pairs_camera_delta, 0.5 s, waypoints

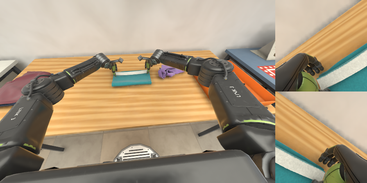R 78 -182 762, -9 57 82, -8 -82 56, 48, tips 15 16 125, 21 78 125, 4 80 126, -13 79 122, -27 80 109. L -180 -157 745, 7 56 83, 7 82 -56, 48, tips 15 -15 125, 21 -78 125, 4 -78 125, -13 -78 122, -27 -80 109. Base. Head -5 52. Camera 526, 0 -61 -79

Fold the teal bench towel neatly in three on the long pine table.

R: position x=+0 y=+5 z=+6 rotation rx=+0.1 ry=+0.0 rz=+0.0 grip=-2 thumb thumb_x=+0 thumb_y=+0 thumb_z=+0 index index_x=+0 index_y=+0 index_z=+0 middle middle_x=+0 middle_y=-2 middle_z=+0 ring ring_x=+0 ring_y=+0 ring_z=+0 | L: position x=+0 y=+5 z=+6 rotation rx=-0.4 ry=-0.1 rz=+0.1 grip=-1 thumb thumb_x=+0 thumb_y=-1 thumb_z=+0 index index_x=+0 index_y=+0 index_z=+0 middle middle_x=-1 middle_y=+0 middle_z=+0 little little_x=+0 little_y=+0 little_z=+0 | base forward=+0 left=+0 turn_left=+0.0
